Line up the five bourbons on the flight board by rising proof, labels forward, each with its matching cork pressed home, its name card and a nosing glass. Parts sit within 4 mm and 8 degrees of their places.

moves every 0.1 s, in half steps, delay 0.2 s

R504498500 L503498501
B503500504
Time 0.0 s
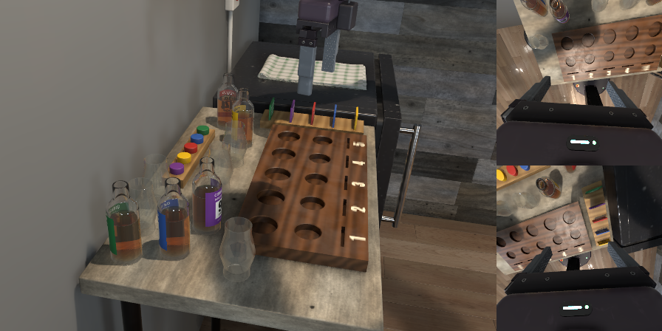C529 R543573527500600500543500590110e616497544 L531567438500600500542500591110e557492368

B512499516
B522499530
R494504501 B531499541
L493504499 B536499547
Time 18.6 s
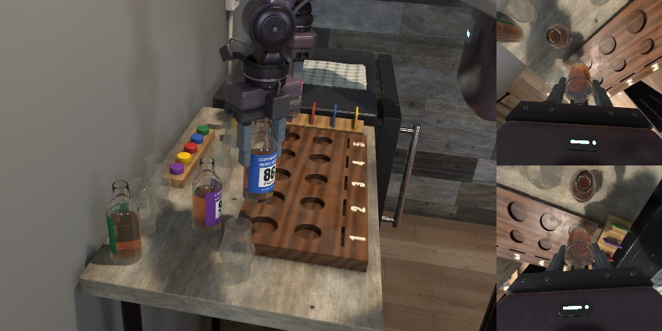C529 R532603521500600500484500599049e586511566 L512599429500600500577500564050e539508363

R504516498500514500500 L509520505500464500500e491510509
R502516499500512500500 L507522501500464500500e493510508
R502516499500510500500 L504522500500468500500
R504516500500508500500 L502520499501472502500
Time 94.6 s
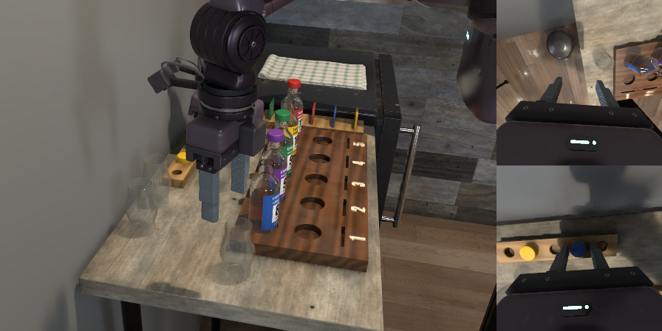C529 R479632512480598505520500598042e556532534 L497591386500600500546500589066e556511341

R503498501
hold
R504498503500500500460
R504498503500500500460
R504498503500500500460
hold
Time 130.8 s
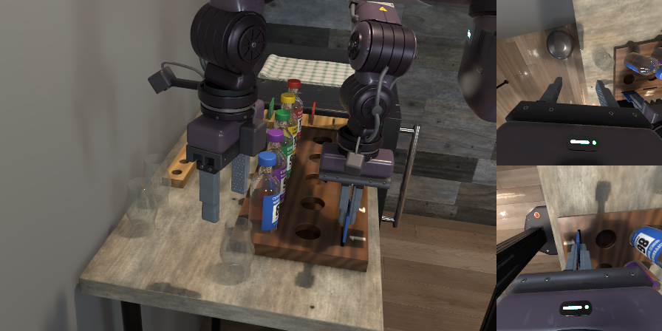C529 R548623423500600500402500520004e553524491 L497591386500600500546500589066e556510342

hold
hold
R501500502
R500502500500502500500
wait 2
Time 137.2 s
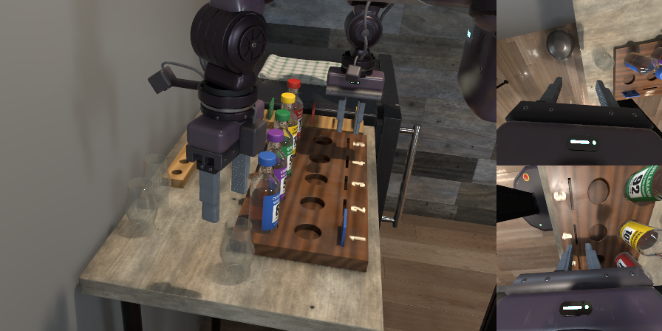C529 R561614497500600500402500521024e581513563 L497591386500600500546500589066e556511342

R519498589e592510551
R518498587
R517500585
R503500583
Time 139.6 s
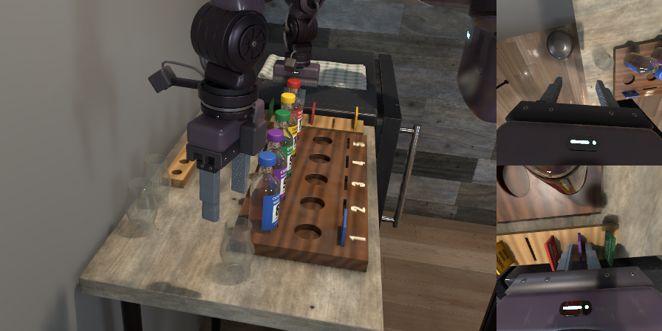C529 R537629550500600500402500521024e598526575 L497591386500600500546500589066e556511342

hold
hold
R502498499
hold
hold
R499498498500500500476
R497500499
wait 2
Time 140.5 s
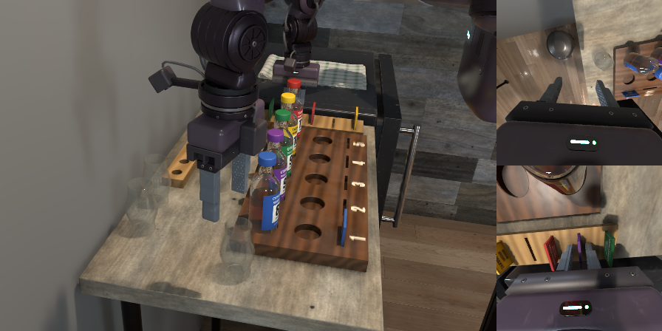C529 R537629550500600500402500521024e597526575 L497591386500600500546500589066e556511342

R503498501
hold
hold
hold
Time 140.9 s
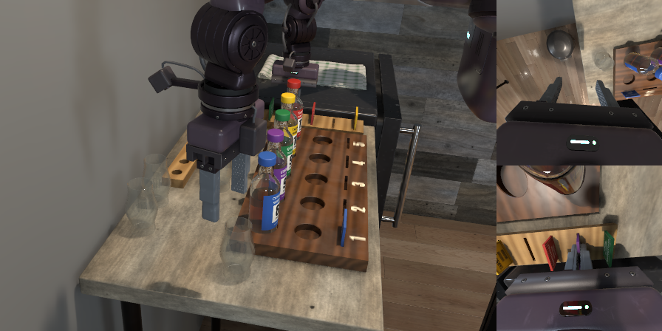C529 R537629550500600500402500521004e597526575 L497591386500600500546500589066e556511342

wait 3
R502492499
R502484499
R502470499
R502458499
R502450499
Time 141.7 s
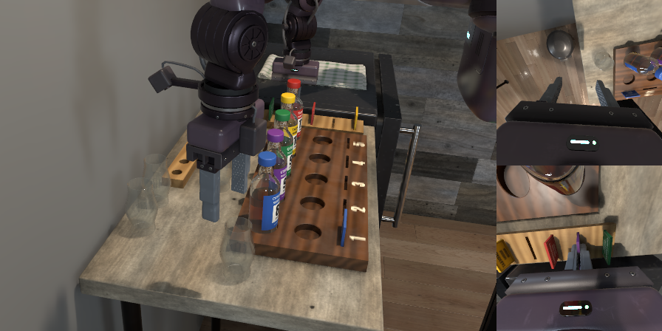C529 R536626550500600500402500521004e598525575 L497591386500600500546500589066e556511342

R503446496
R505448497
R512456497
R522468491
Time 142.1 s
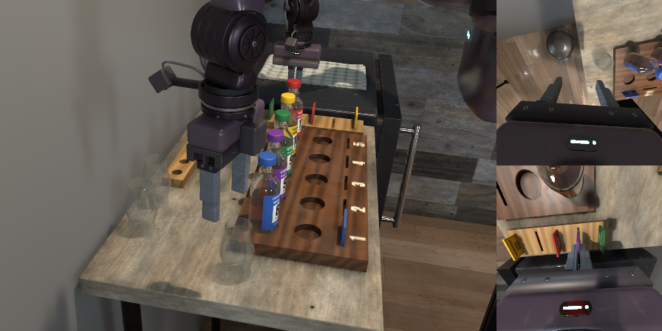C529 R537614549500600500402500521004e601522576 L497591386500600500546500589066e556511342

R536480487e521494506
R555492480e531500509
R570498475e541508511
R577500471
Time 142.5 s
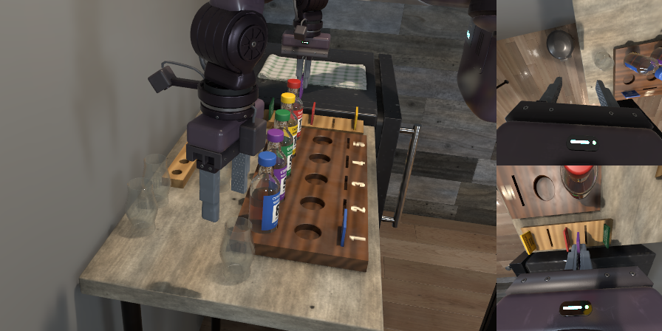C529 R546610546500600500402500521004e608521578 L497591386500600500546500589066e556511342

R578498469
R567500459
R552502448
R536504436
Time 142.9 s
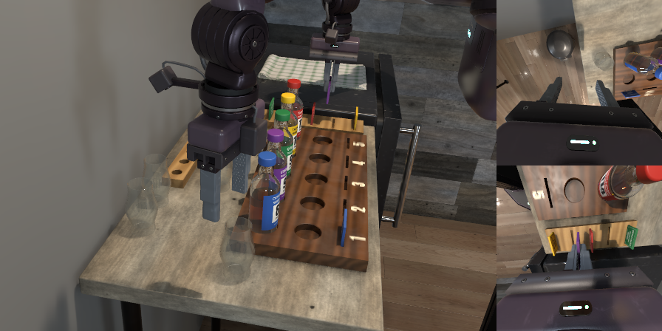C529 R561610539500600500402500521004e618524580 L498591386500600500546500589066e556510342

R520504426
R504504418e422472482
R496504413e405468470
R493504412
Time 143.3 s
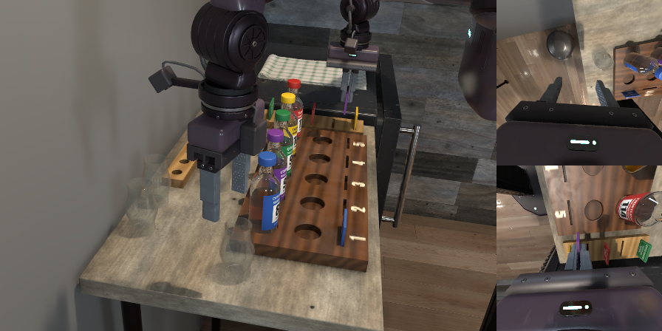C529 R565611521500600501402500521004e608521578 L497591386500600500546500589066e556511342

R495504411
R496504413
R494506414
R491508413e410494430
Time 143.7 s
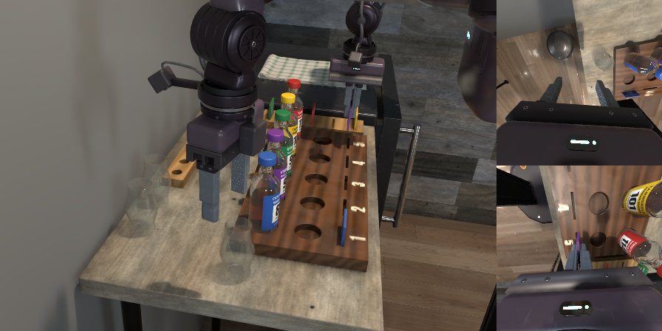C529 R564612504500600501402500521004e586517568 L497591386500600500546500589066e556511342

R488508412
R487506413
R485506414e436502420
R485506414e445484411
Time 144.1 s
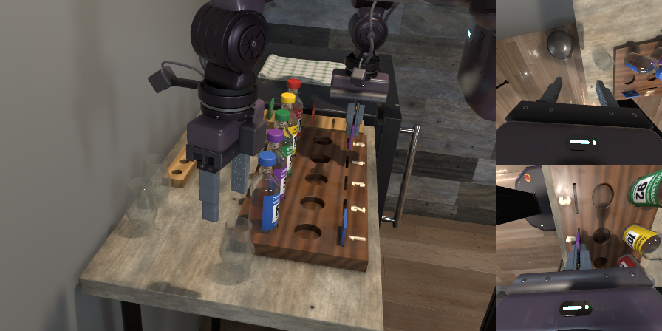C529 R561614484501600501402500521004e568517551 L497591386500600500546500589066e556510342

R484508417e454486409
R484508417e461502416
R484506417e468510420
R482504422
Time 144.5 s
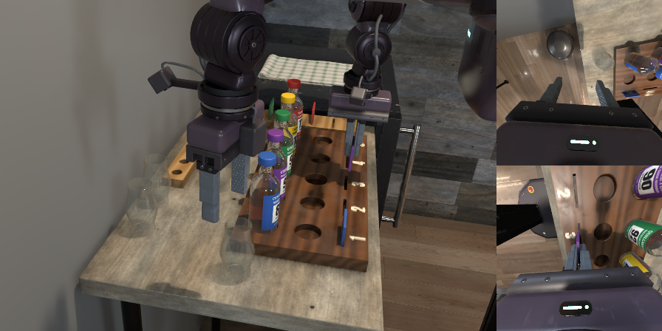C529 R557616465501600501402500521004e557515531 L497591385500600500546500589066e556510342

R479504430
R484508445
R492514461
R496522478
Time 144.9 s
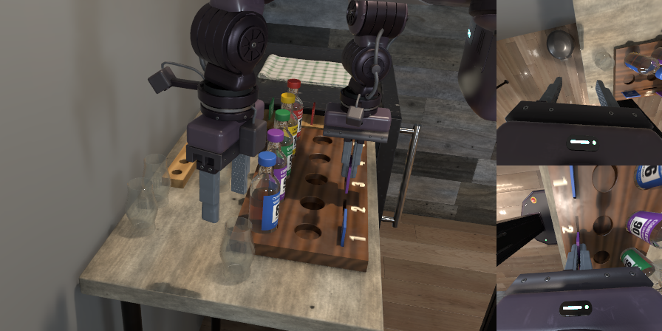C529 R552618448501600501402501521004e553518516 L497591385500600500546500589066e556510342

R499526489
R501522497
R500516500
hold
